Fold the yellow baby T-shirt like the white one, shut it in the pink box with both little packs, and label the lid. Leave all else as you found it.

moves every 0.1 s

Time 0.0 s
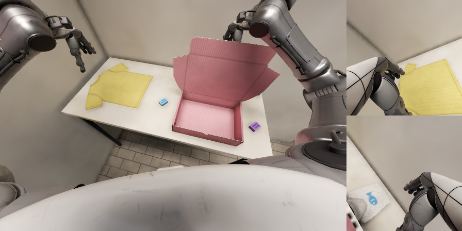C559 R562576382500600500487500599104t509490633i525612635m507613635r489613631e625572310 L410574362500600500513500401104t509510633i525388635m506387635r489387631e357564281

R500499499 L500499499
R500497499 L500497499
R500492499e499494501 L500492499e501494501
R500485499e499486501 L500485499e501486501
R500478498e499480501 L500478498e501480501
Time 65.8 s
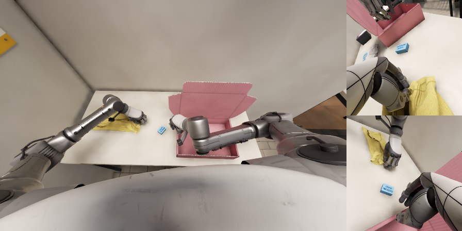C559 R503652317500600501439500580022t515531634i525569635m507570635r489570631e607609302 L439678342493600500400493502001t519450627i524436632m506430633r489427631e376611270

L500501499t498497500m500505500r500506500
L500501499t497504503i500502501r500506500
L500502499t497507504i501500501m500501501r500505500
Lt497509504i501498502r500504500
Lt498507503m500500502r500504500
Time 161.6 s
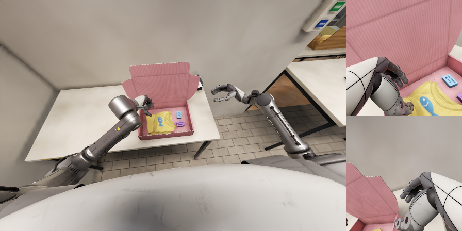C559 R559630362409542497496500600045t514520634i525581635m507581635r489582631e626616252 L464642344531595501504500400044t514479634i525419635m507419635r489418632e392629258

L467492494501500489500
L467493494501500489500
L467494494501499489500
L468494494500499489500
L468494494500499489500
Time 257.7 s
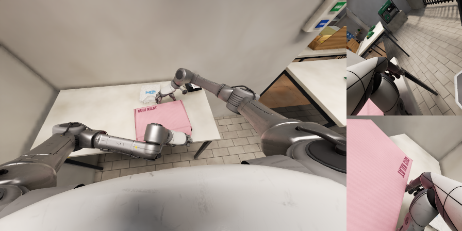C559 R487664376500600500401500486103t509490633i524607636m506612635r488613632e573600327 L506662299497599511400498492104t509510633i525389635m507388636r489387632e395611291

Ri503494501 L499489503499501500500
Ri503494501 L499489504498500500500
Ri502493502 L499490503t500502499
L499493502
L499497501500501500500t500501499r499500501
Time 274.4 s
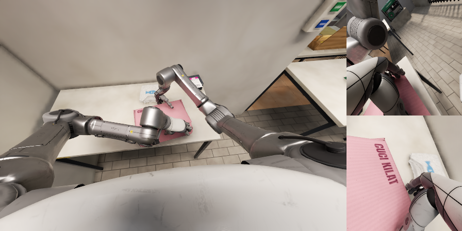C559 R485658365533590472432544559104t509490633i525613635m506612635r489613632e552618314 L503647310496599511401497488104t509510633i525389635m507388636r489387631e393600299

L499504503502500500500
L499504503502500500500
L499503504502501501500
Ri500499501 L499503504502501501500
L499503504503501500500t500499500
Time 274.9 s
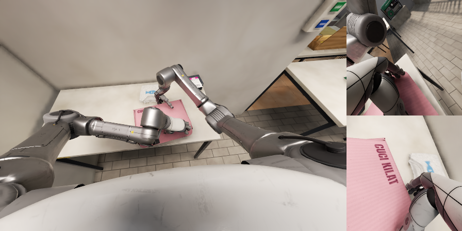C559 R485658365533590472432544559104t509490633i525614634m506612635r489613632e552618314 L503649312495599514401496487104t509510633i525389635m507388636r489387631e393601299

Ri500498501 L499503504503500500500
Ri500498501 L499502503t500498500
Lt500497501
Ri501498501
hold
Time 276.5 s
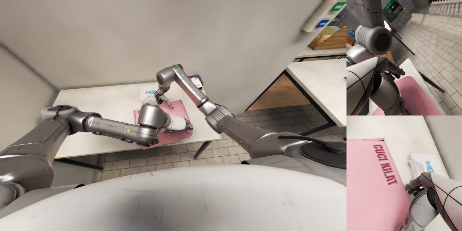C559 R485658364533590471432544559104t509490633i526611635m506612635r489613632e552618313 L504640308496599514401498488104t509510633i525389635m507388636r489387631e394597302

L506494480498500500500
L507495478498500500500
L507497479
Ri499499500 L505502482499500500500
Ri499498500 L504508487
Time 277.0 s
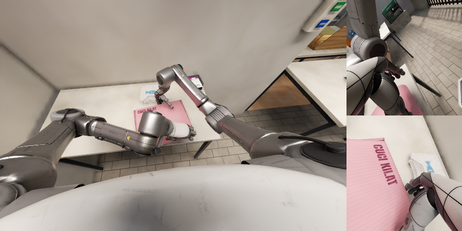C559 R485658364533590471432544559104t509490633i525611635m506612635r489613632e552618314 L507638299497599511401498488104t509510633i525389635m507388636r489387631e398602301

Ri499497501 L503515490
Ri500497501 L502520493
Ri500495501 L501520496
Ri500495501 L500519498
Ri500494502 L500512499
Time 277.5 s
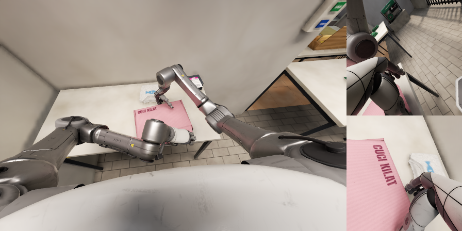C559 R485658365533590472432544559104t509490633i524607636m506612635r489613632e552618314 L508648296497599511401498488104t509510633i525389635m507388636r489387631e398608296

hold
Ri500495501
hold
Ri500498500
Ri500498501
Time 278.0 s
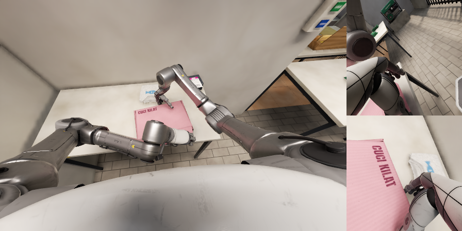C559 R485658365533590472432544559102t509490633i524603637m506612635r489613632e552618314 L508649296497599511401498488104t509510633i525389635m507388636r489387631e398609295

L500501499
Ri500499500 L501509498500501500500
Ri501501499 L502517498
Ri501503499 L502519498499501499500
L501518499
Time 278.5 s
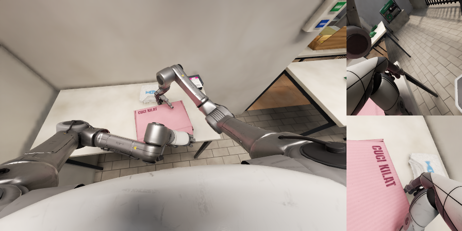C559 R485658364533590471432544559102t509490633i525605637m506612635r489613632e552618314 L508655296497599510401498489104t509510633i525389635m507388636r489387631e398611293

Ri500505499 L500515500
Ri500506499 L499512501
L499507502
L499502503
L499500504
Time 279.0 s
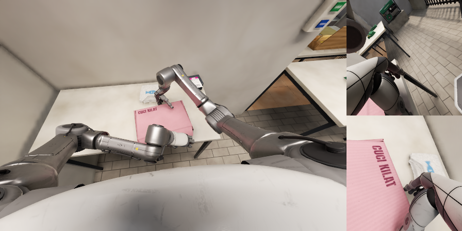C559 R485658365533590471432544559104t509490633i525610636m506612635r489613632e552618314 L508660297498600510401499490104t509510633i525389635m507388636r489387631e397612291

Ri500502499 L499500505
L499499505
L499499506
L499499504
Ri501505499 Lt500501500
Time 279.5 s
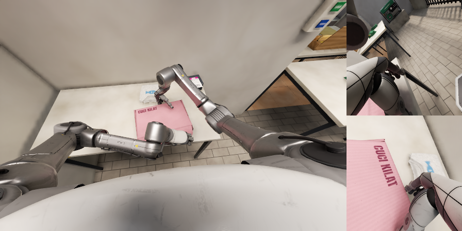C559 R485658365533590472432544559104t509490633i524609636m506612635r489613632e552618314 L507660300498600509401499489104t509509633i525389635m507388636r489387631e396611292

Ri501505498
Ri501505498
Ri500501500
L500500499
L501502497t500501500
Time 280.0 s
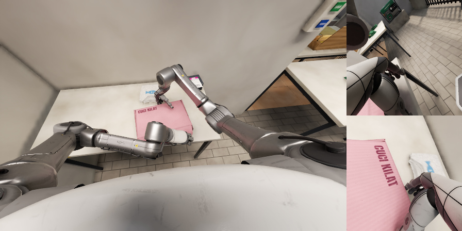C559 R485658365533590471432544559104t509490633i525614634m506612635r489613632e552618314 L507660300498600510401499489104t509510633i525389635m507388636r489387631e396611292

L501503496501500501500
L501503496
L501503498
L500502501
L499500503
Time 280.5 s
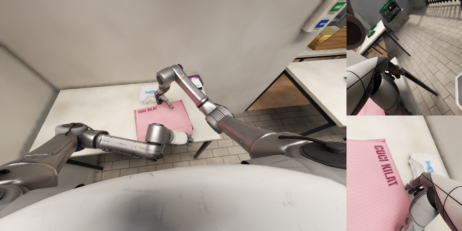C559 R485658365533590471432544559104t509490633i525613635m506612635r489613632e552618314 L507662299497599510401498489104t509511633i525389635m507388636r489387631e397612291

L498498504
L499497504499500500500
Ri500499500 L500495503
L500494502499500500500
Ri500498501 L500493501
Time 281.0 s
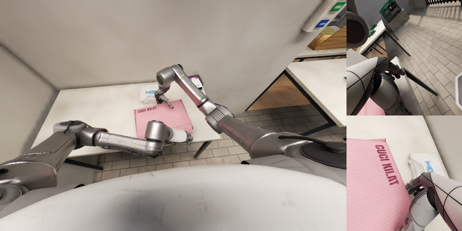C559 R485658365533590472432544559104t509490633i525614634m506612635r489613632e552618314 L506661301497600509401498489104t509510633i525389635m507388636r489387631e396610292

L500493501499500500500
Ri500497501 L500493500
L499494501499500499500t500499500
Ri501496501 L499494502499500499500
L499494502499500500500
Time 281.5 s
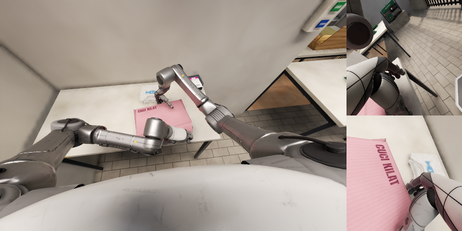C559 R485658365533590472432544559104t509490633i524614634m506612635r489613632e552618314 L506657302498600507401499489104t509510633i525389635m507388636r489386631e395608294

L500494502498500500500
L500494503t500501500r499501501
Ri501496501 L499495504498500499500
Ri501495501 L499495504498500499500
L498496505498500500500t500501499
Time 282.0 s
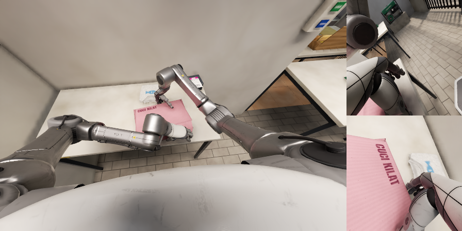C559 R485658365533590472432544559104t509490633i525613634m506612635r489613632e552618314 L506655303499600504401500489104t509509633i525389635m507388636r489386632e394605296

Ri500492503 L498497505498500500500t500502499
Ri500491503 L498499505
Ri500489503 L499500505
L498501506t500503499r499501500e498491506
Ri501490502 L498502506t500503499e498492505
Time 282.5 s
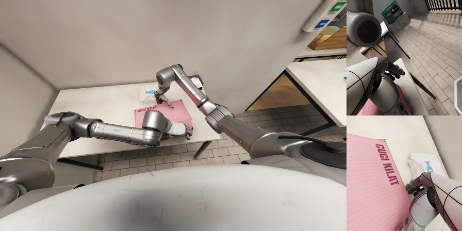C559 R484658365533590472432544559104t509489633i524610635m506612635r489613632e552618314 L505654306499600502401500489104t509509633i525389635m507388636r489387632e393602298

Ri501490502 L498503505t499504499
L498503505r499501500
Ri501489503 L498502505
Ri500488503 L498502505
Rt500502501i501489503 L498502505
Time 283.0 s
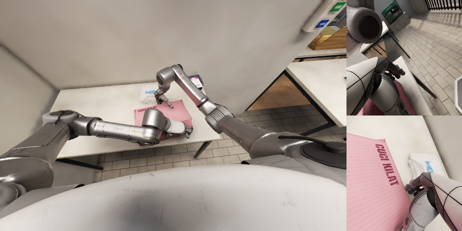C559 R484658365533590472432544559104t509489633i524608636m506612635r489613632e552618314 L504656309499600502401500489104t509510633i525389635m507388636r489387631e393601299

L498502506501500501500
Ri501491502 L498502506
Ri501492501 L498503505502500501500
Ri501493501 L498502505r498500500
Rt500502501i501494501 L499502504502500501500
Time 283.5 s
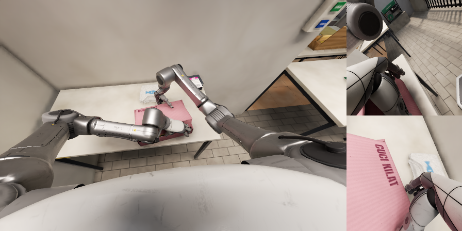C559 R484658365533590472432544559104t509489633i525607636m506612635r489613632e552618314 L504657311499600504401499490104t509510633i525389635m507388636r489387631e393600299

L499501502t500502499
Ri500493502
Lt500501500
hold
Lt500500499
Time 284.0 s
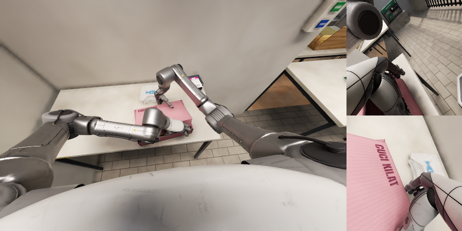C559 R484658365533590472432544559104t509490633i524608636m506612635r489613632e552618314 L503657312498600505401499490104t509511633i525389635m507388636r488387631e393600299

Ri501493501
Ri501494501
Rt500502501 Lt500501500
L500500501499500500500t500499501
L499500503t500498501
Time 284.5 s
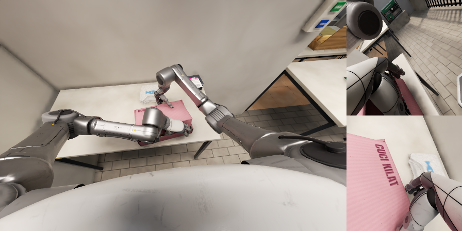C559 R484658365533590472432544559104t509490633i525608636m506612635r489613632e552618314 L503657312498600505401499490104t509509633i525389635m507388636r488387631e393600299

L499500505499500499500t500497501
Ri501493501 L499499506498500499500
L499499506
Ri500492502 L498499505498500500500t500499500r499502501
Ri500490503 L499499504
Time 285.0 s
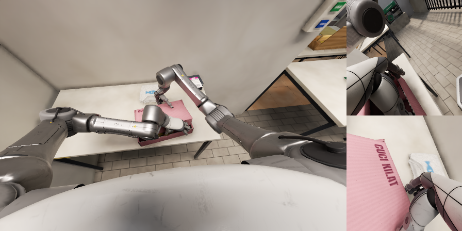C559 R484658365534590472432544559104t509490633i525607636m506612635r489613632e552618314 L503657314499600502400500490102t509506634i525389635m507388636r488386631e392598300

R501500497
R501501497501500501500i500491502
R502501496503500501500 L499500501
R502501496504500501500i501494501e503507492
R502502496504500501500i501496501e502508491 Lr500501500
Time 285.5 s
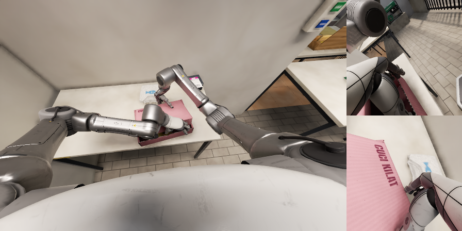C559 R484658365533591475432541560103t509489633i524605637m506612635r489613632e553619313 L503657315499600502400500490101t509505634i525389635m507388636r488387631e392597301

R502503495504500502500i501498500e503508491
R503503495504500502500i502500500e505508491
R503504495505500502500t501504501i502502499e505509490
R503505495505500502500i502504499
R503506494505500503500t501505501i502505498
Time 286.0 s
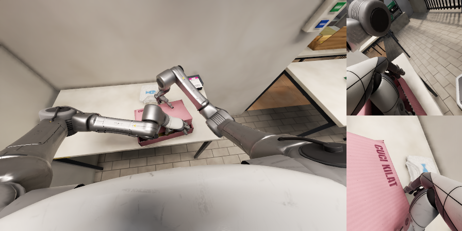C559 R484658365532593481431537562104t509489632i525604637m506612635r489613632e553621310 L503658315499600502400499491100t510505634i525389635m507388636r489387631e392597301

R503507494505501503500i501507498 Lr498500501
R503508494505501504500t501506502i501507498
R503508494506501504500i500508498e507513484
R504509494506501504500t501508502i499505499e507514483
R504510494506502504500 Lr498500500
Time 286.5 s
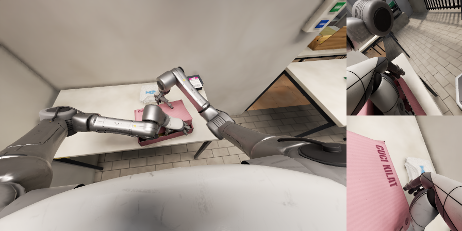C559 R484657365531594487430532563104t509489633i526613635m506612635r489613632e554623308 L503658315499600502400499491100t510504634i525389635m507388636r489387632e392598301

R504510495506502504500 Lr498500499
L500498504499499499500
Rt501507501i500501500
Rt501506501
Rt501506501 Lr498499500
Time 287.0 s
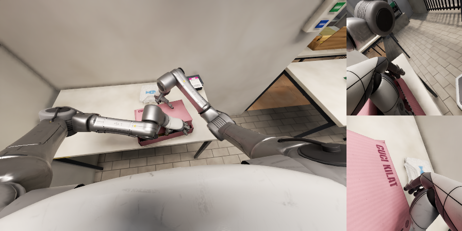C559 R484657365531594490430531564104t509489632i525612635m506612635r489613632e555624308 L503658315500600502400500491099t510504634i525389635m507388636r489387631e392598301

L500497503500499500500
L500498503501500500500
L500498502502501501500
L500498502502502501500
R503509496 L500497501502502501500r498500500
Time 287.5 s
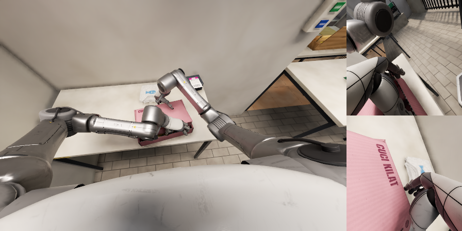C559 R485658365531595490430530565104t509490632i525613635m506612635r489613632e555624307 L503658315499600505400500493099t510503634i525389635m507388636r489387631e392598301

L500498501502501501500
L500499501503501501500
L500499500503502501500
L500499499503503501500
L501498499503503501500
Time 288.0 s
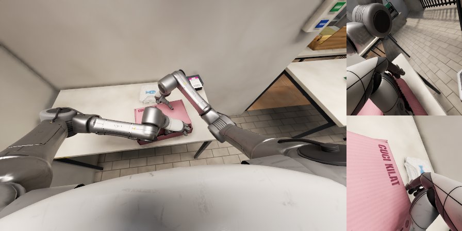C559 R485659364530595490430529565104t509491633i525613635m506612635r489613632e556625306 L502658314498599510400499496099t510503634i525389635m507388636r487387631e392598300

L501499499503502501500r501500500
L501499499503502501500r502500500
L500499499502502501500
hold
hold
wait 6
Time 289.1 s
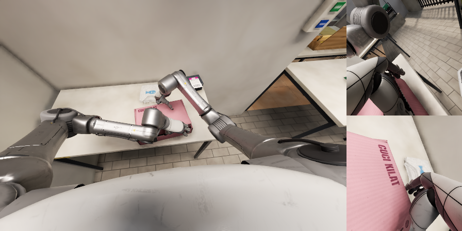C559 R484659364529595491430528565104t509492633i525613635m506612635r489613632e556625305 L502658314498599513400498498099t510503634i525389635m507388636r489387631e392599300

hold
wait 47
L502498496
L503497492
L503495491
L502493492
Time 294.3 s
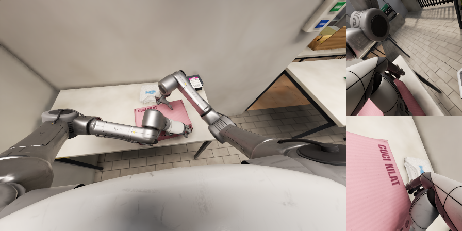C559 R485659364529595491430528565104t509492633i525613635m506612635r489613632e556625305 L503657312498599513400498498100t510505634i525389635m507388636r489387631e392600300

L501488493t499504500
L500483494t499504500
Ri500499500 L498478495t499504500
L497476496
L495477502499499500500
